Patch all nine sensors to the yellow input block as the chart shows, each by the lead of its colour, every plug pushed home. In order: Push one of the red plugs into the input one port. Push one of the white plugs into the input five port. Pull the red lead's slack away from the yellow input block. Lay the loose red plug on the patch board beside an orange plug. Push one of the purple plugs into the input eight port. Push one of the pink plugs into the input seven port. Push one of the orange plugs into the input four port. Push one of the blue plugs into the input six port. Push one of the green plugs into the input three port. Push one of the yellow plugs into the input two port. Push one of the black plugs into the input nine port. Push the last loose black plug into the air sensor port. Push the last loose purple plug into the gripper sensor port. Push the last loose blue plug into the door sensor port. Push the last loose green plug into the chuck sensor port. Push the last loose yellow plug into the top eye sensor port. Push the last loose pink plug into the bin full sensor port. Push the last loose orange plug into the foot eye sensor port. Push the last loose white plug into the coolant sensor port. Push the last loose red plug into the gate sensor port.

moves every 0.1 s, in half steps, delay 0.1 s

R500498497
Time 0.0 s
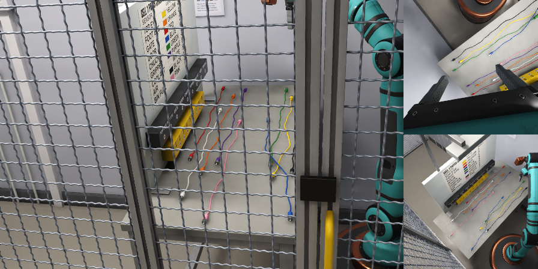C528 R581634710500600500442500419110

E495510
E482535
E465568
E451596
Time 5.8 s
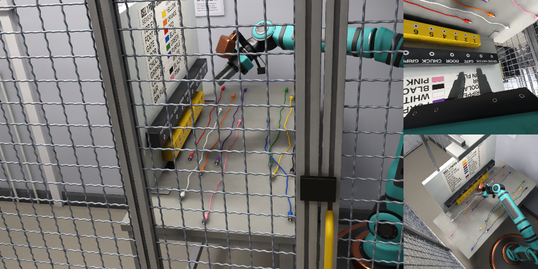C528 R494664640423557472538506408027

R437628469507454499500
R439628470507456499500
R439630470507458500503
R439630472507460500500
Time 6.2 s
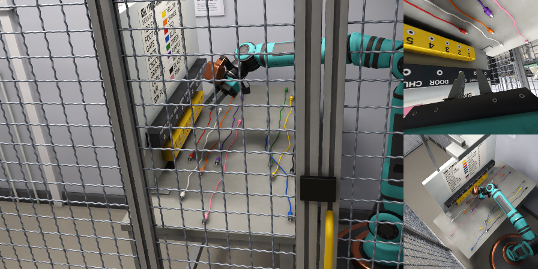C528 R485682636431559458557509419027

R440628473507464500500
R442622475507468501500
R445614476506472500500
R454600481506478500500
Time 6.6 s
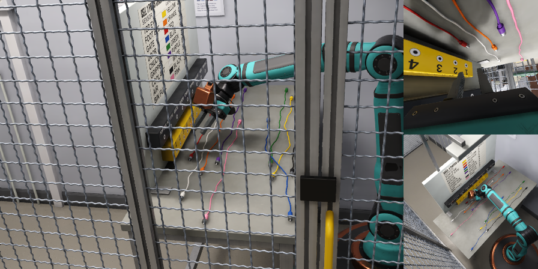C528 R475703632441561448572512432030

R464584487504484502500
R478554490503490500500
hold
hold
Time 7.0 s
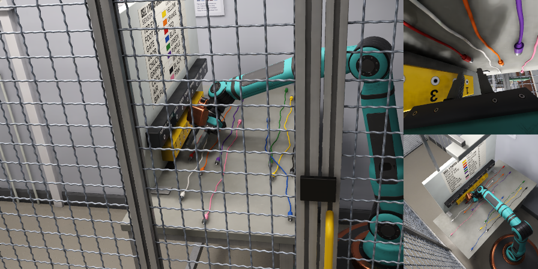C528 R469716629446562444578514439030

hold
R501498502
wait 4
R501496502
hold
hold
hold
R497514500500494503500
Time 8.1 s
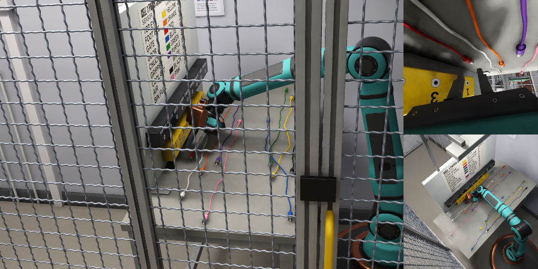C528 R469716630446563444578514439030

R493528501500488503500
R490538500498486501500
R493536500500490500500
R497526500
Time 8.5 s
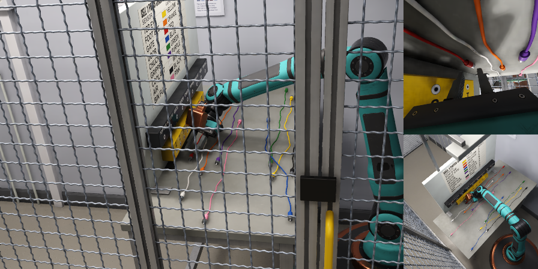C528 R468720630448562441581514443030

R500518500
hold
hold
hold
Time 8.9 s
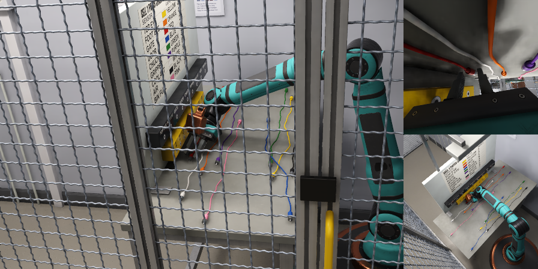C528 R467724630449562440582514445030

R502498499500500500470
hold
hold
hold
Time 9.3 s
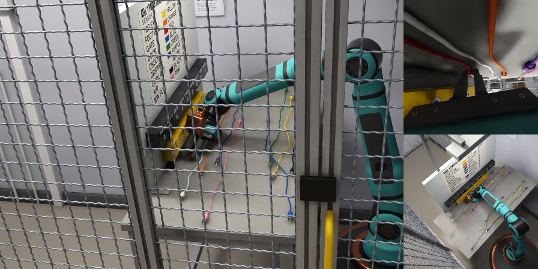C528 R467724630449562440582514445013

R502496499
R503486501
R504472499
R514458496500508500500
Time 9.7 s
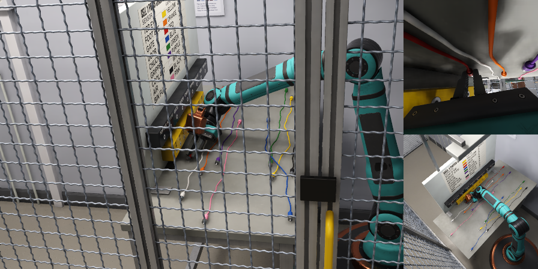C528 R467724630449562440582514445013

R522448490499516498500
R530440484499526498500
R535434480498534497500
R536434477498542497500
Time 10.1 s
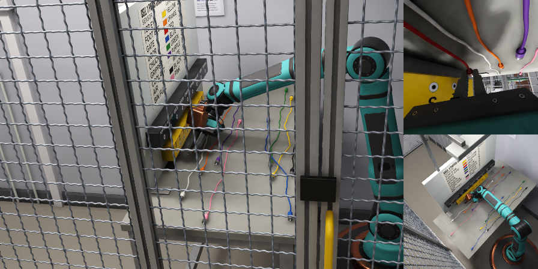C528 R470716628445562445577513438013

R535438476495546497500
R530444474494550497500
R526452475494550497500
R520460478494552498500
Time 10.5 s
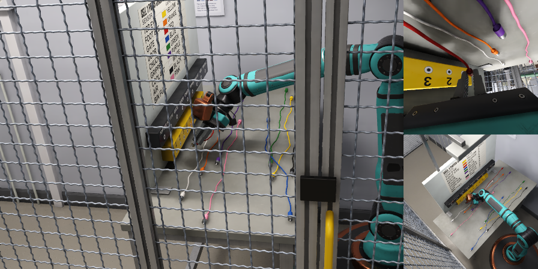C528 R475706624434563459559509420013

R515468479494552498500
R507480481497552498500
R500490482496550498500
R491502486496550499500
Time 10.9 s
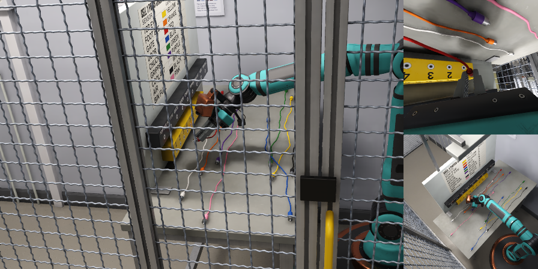C528 R477702621426563477534506406013

R485510489494552500500
R478520490494552501500
R473524491496550501500
R469526493496544502500
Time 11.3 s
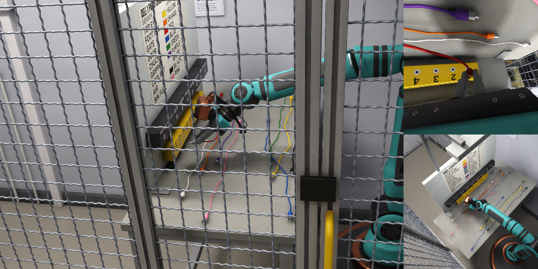C528 R475704620423563495509503400013

R468526495498540502500
R470524499496536502500
R470522501498532502500
R476516501498524502500
